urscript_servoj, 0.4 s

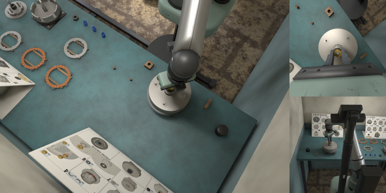R joints -30 29 -5 91 -1 68 -27, 511 221 136, -8 -11 -99, -80 59 0, 23. Torso joints 484. Camera 811 318 863, -27 -19 -94, -58 81 0
servoj([-0.5284, 0.5020, -0.0889, 1.5798, -0.0221, 1.1845, -0.4771])
rq_move(201)
set_torso([0.484])

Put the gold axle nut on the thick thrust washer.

servoj([-0.5697, 0.5211, -0.1989, 1.5636, 0.1303, 1.2065, 0.1077])
rq_move(254)
